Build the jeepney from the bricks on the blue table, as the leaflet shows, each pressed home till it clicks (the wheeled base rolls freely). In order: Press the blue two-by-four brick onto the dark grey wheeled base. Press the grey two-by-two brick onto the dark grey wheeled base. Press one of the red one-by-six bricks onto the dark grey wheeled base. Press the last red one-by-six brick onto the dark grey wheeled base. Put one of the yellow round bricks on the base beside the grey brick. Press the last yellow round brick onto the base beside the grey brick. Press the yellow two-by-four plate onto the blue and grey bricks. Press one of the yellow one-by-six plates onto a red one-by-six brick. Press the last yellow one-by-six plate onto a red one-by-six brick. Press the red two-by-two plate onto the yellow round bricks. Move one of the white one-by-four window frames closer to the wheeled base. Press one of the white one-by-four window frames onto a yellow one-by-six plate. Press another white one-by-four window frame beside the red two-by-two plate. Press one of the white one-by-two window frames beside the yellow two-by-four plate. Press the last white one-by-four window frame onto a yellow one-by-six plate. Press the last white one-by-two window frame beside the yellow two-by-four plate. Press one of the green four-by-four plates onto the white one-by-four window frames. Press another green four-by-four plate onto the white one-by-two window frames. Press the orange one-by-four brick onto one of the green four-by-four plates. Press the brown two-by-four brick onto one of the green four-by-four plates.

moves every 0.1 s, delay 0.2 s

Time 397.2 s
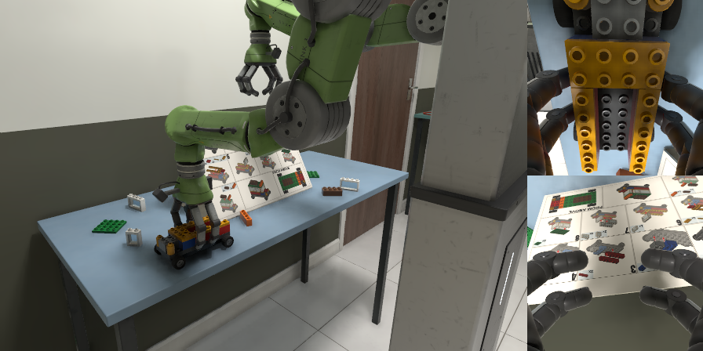C518 R499522511500600499419500441041t518472630i518528630m482529630r482471630e558480465 L462594425500600500433500574058t519537646i518463646m482463646r482537646e517517373

L501500500
L501500499t500492499i500511498m500512498r500488498
L501500499t500497500i500504500m500504500r500496500
Lt500501500i500499500m500499500r500501500
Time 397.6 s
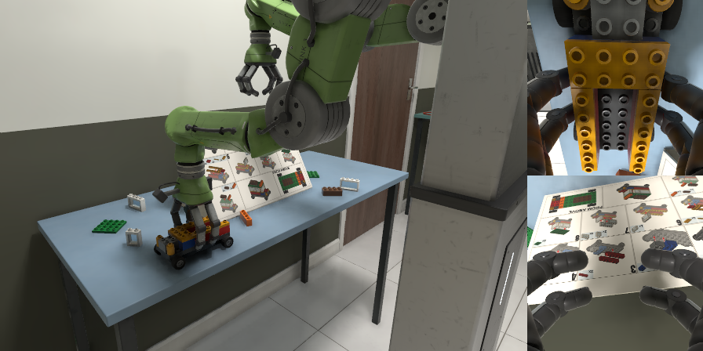C518 R499522511500600499419500441041t518472630i518528630m482529630r482471630e558480465 L462595425500600500433500574058t519537646i518463646m482463646r482537646e517517373

Lt500501500i500499500m500499500r500501500
Lt500502500i500498500m500498500r500502500
Lt500502500i500498500m500498500r500502500
Lt500506500i500494500m500494500r500505500
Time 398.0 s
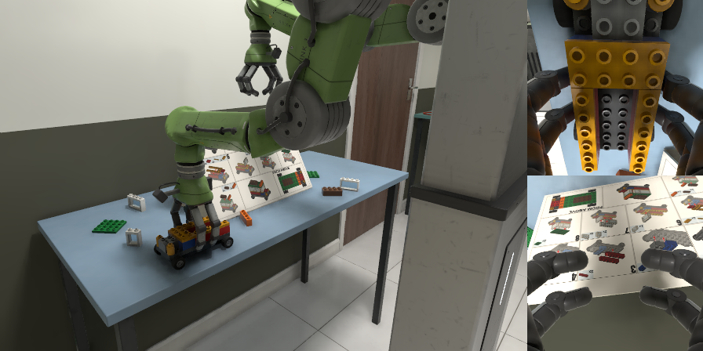C518 R499522511500600499419499441041t518472630i518528630m482529630r482471630e558480465 L462595425500600500433500574063t519540646i518461647m482461646r482540646e517517373

Lt500510500i500490500m500490500r500510500
Li500491500m500491500
hold
hold
hold
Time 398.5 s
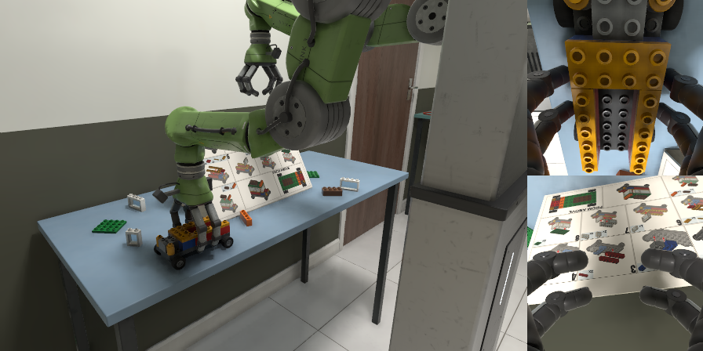C518 R499522511500600499419500441041t518472630i518528630m482529630r482471630e558480465 L462595425500600500433500574081t519549646i518452647m482452647r482548647e517517373

Li500499500
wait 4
L500498500
L500496500
L501493499
L501490499
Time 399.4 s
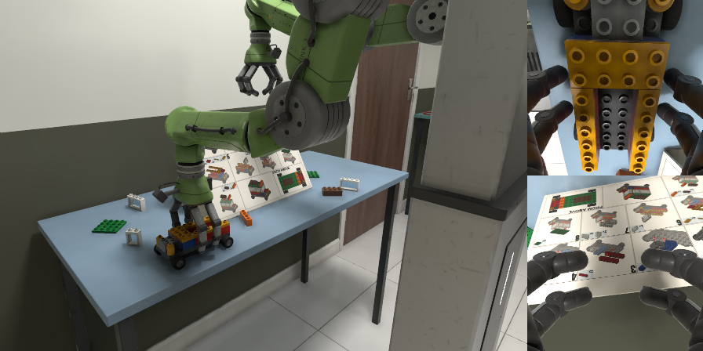C518 R499522511500600499419500441041t518472630i518528630m482529630r482471630e558480465 L462594425500600500433500574083t519550646i518450647m482451646r482550646e517517373

L501488499
L501488500500499500500
L500488500
L500488500500500500500
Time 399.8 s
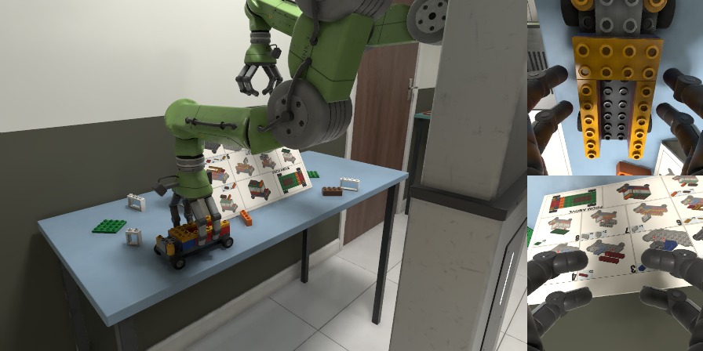C518 R499522511500600499419500441041t518472630i518528630m482529630r482471630e558480465 L462590425500600500433500574083t519550646i518450647m482451646r482550646e518516372

L501489499
L501489500
L500492500
L500495499
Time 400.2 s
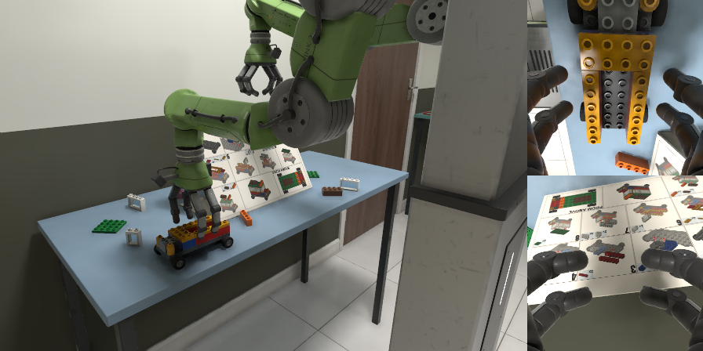C518 R499522511500600499419500441041t518472630i518528630m482529630r482471630e558480465 L462585425500600500433499574083t519550646i518450647m482451646r482550646e518516372

hold
hold
hold
L501497500
L501494500
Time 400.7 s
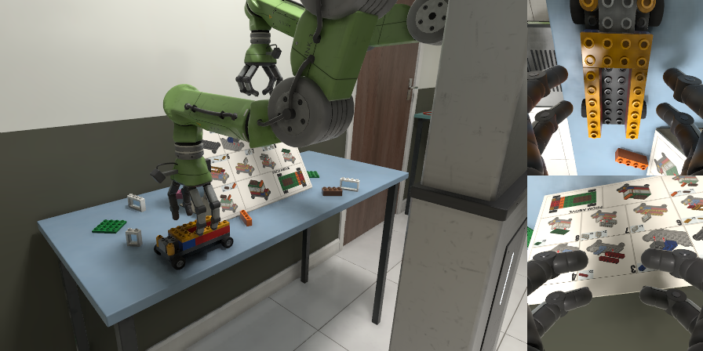C518 R499522511500600499419500441041t518472630i518528630m482529630r482471630e558480465 L461584425500600500433500574083t519550646i518450647m482451646r482550646e518516372

L501490500
L500487500500501500500t500499500i500501500m500501500r500499500
L499486502500506500500t500495500i500506500m500507500r500493500
L496487504500511500500t500497500i500502500m500502500r500498500
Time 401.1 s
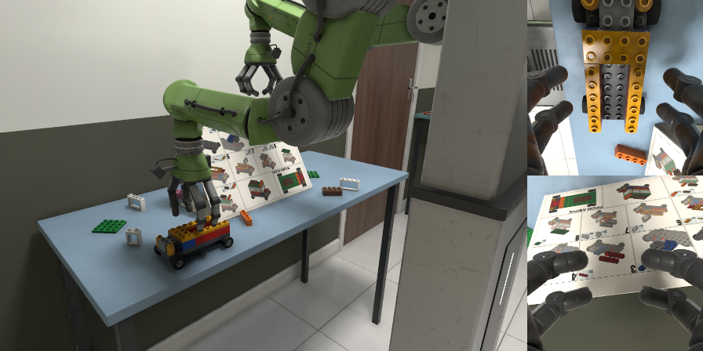C518 R499522511500600499419500441041t518472630i518528630m482529630r482471630e558480465 L461580425500600500433499574083t519550646i518450647m482451646r482550646e518515372

L495491506500515500500i500503500m500503500r500497500
L494495507500516500500t500494500i500508500m500508500r500492500
L495497508500517500500t500498500i500503500m500502500r500498500
L495498507500517500500t500498500i500506500m500506500r500494500
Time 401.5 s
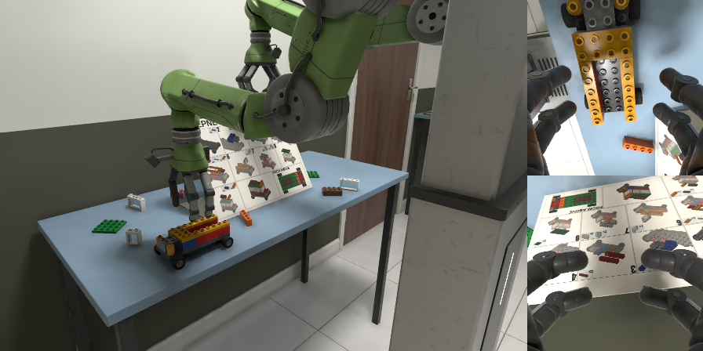C518 R499522511500600499419500441041t518472630i518528630m482529630r482471630e558480465 L459576427500600501449499586075t519546646i518455647m482455647r482545647e516514374

L495498507500517500500t500499500i500501500m500499500r500501500
L494498507500517500500t500497500i500502500m500502500r500498500
L495498507500516500500i500504500m500504500r500496500
L495498507500516500500t500494500i500510499m500510499r500490499
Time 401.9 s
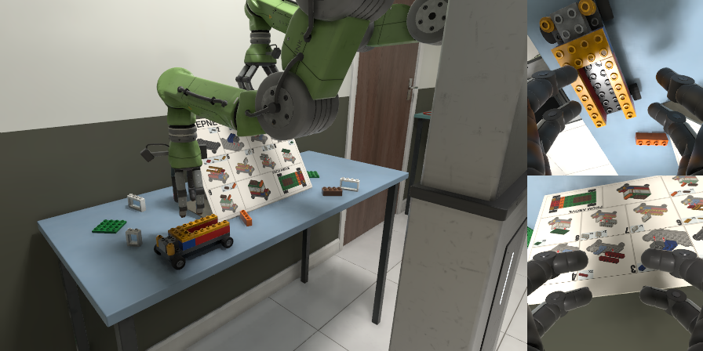C518 R499522511500600499419500441041t518472630i518528630m482529630r482471630e558480465 L457576431500600500472500596067t519542646i518459647m482459647r482541647e512514377

L495498507500517500500t500496500i500503500m500502500r500497500
L494498507501517500500t500495500i500505500m500505500r500495500
L494498507501517500500t500498500i500499500m500499500r500501500
L495498507500517501500t500498500i500505500m500505500r500496500
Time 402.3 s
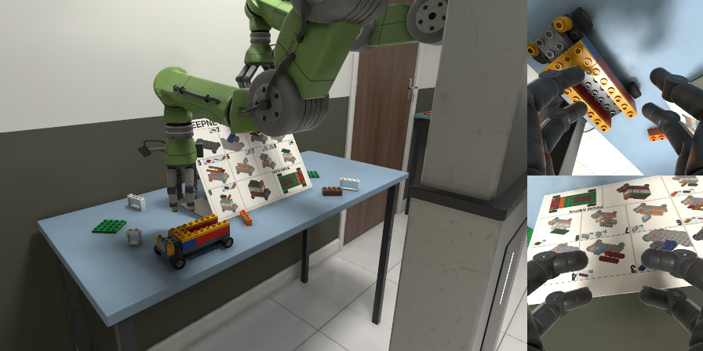C518 R499522511500600499419500441041t518472630i518528630m482529630r482471630e558480465 L454575434500600500496500600056t519537646i518465646m482464646r482535646e509513380

L495498507500516501500t500494499i500511498m500511498r500490498
L495498508500516500500t500496500i500503500m500503500r500497500
L495499507500517500500t500496500i500503500m500503500r500496500
L495499507500517500500t500499501i500498501m500499501r500501501
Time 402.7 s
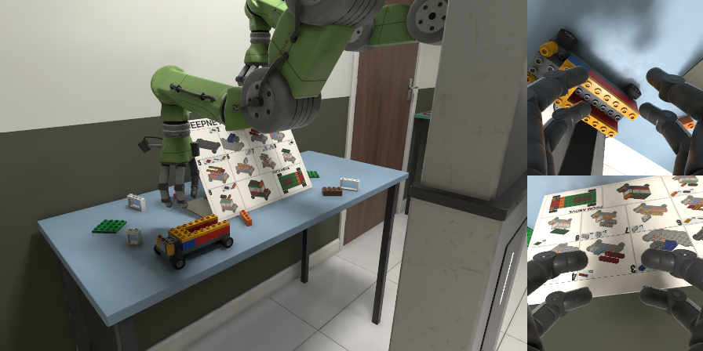C518 R499522511500600499419500441041t518472630i518528630m482529630r482471630e558480465 L452575437500600500520500598043t519532646i518472645m482472645r482529645e507512383

L494498507501516500500t500499500i500502500m500502500r500498500
L494498507501516500500t500495499i500508499m500508499r500493499
L495498506500515500500t500499500i500500501m500499500r500500501
L496497506500514500500t500496499i500504499m500504499r500495499
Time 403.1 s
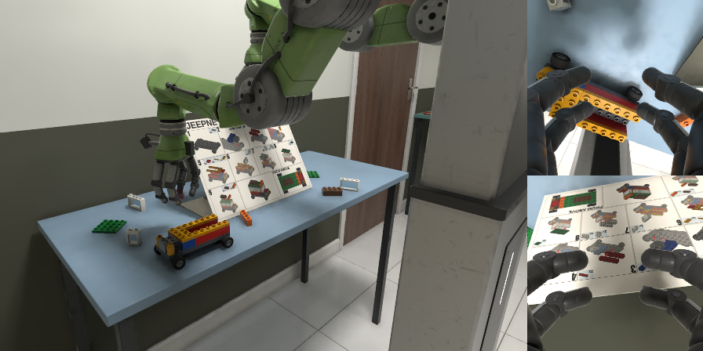C518 R499522511500600499419500441041t518472630i518528630m482529630r482471630e558480465 L449575440501600501544499590041t519530646i518473646m482473646r482528646e504512386

L497498504500510500500t500499501i500498501m500498501r500501501
L498499502500506501500t500498500i500503499m500503500r500497499
L499499501500503501500t500495499i500508498m500508498r500492498
Lt500500501i500499500m500499500r500502500
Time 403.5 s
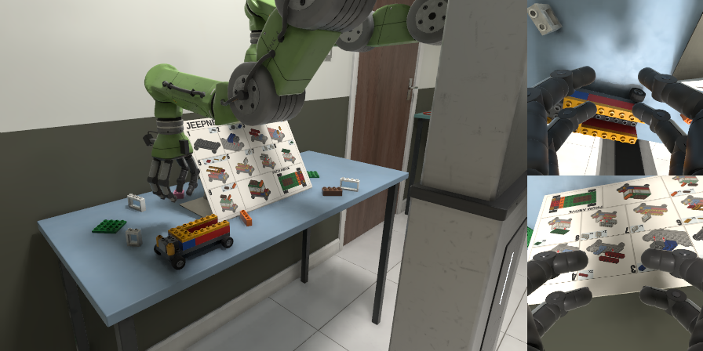C518 R499522512500600499419500441041t518472630i518528630m482529630r482471630e558480465 L447574442500600500557500582036t519527646i518474646m482474646r482525646e502511388

Lt500501501
Lm500494502r500506502
Lt500501500i500497501
B504501500
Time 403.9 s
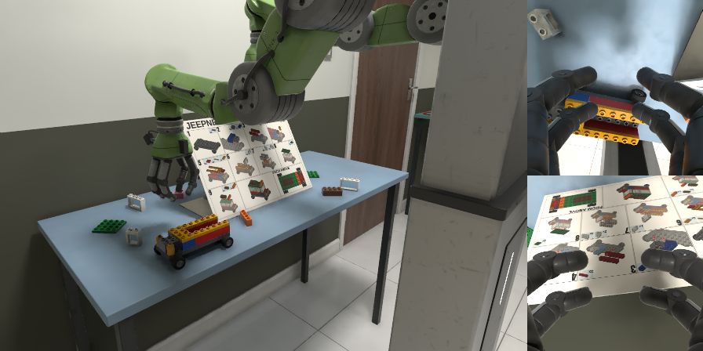C518 R499522511500600499419500441041t518472630i518528630m482529630r482471630e558480465 L447574443500600500558500581036t519527647i518475646m482474646r482526646e502511388

B513503500
B524506500
B533508500
B541509500
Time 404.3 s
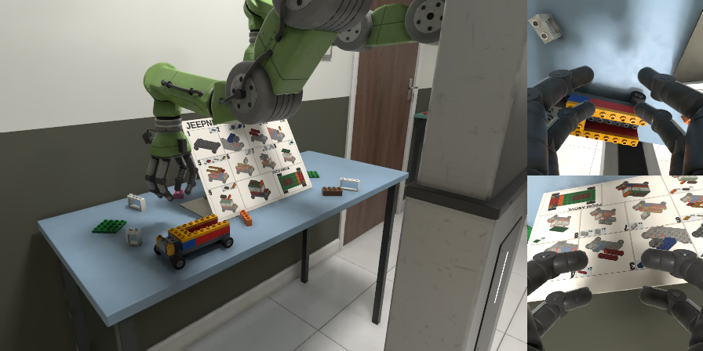C518 R496522513499600500419499441041t518472630i518528630m482529630r482471630e553480468 L444573445499600500558500582038t519527647i518473647m482473647r482527647e497511391

B547511500
B550512500
B552512500
B552512500
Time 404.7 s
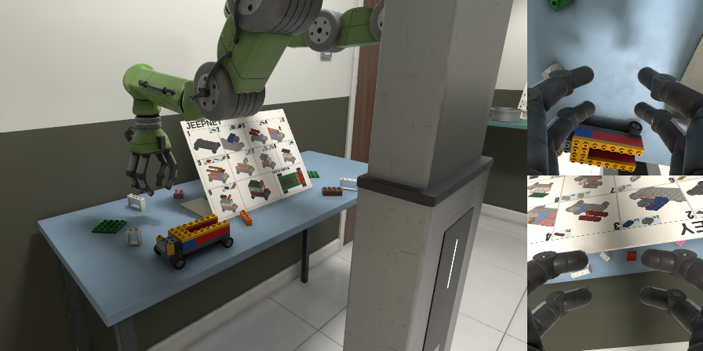C518 R478522525500600499419499441041t518472630i518528630m482529630r482471630e537480479 L426574456500600500558500582038t519527647i518473647m482473647r482527647e481511402

B550512499
B546511499
B540509500
B533507500
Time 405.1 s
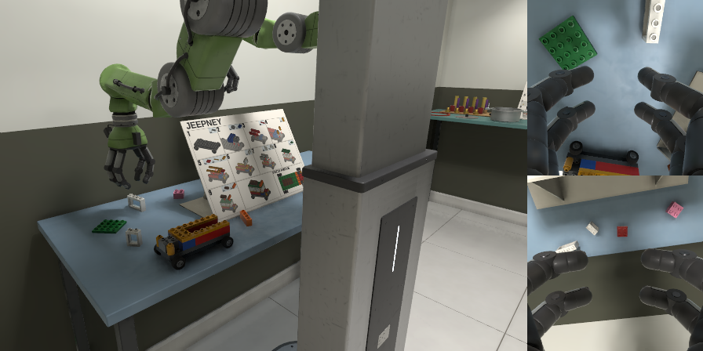C518 R460522537500600499419500441041t518472630i518528630m482529630r482471630e519480491 L408574468500600500558500581038t519527647i518473647m482473647r482527647e463511413

B524505500
B514503500
hold
hold
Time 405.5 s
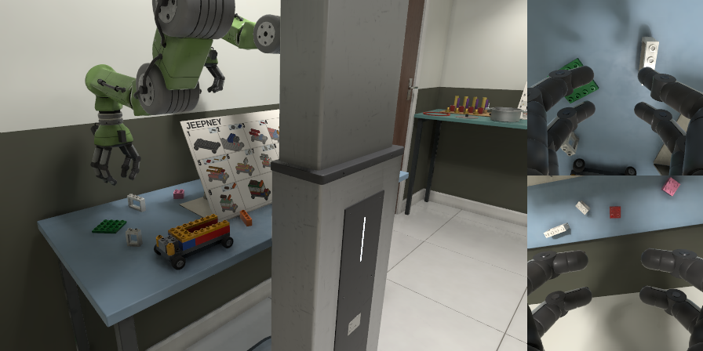C518 R451523544500600499419500441041t518472630i518528630m482529630r482471630e511480497 L399574475500600500558500581038t519527647i518473647m482473647r482527647e455511419

hold
hold
hold
hold
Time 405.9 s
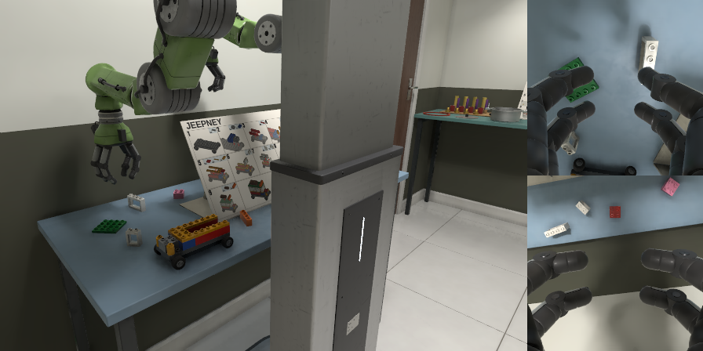C518 R452522543500600499419499441041t518472630i518528630m482529630r482471630e510480497 L400574474500600500558500581038t519527647i518473647m482473647r482527647e454511420

hold
hold
hold
hold
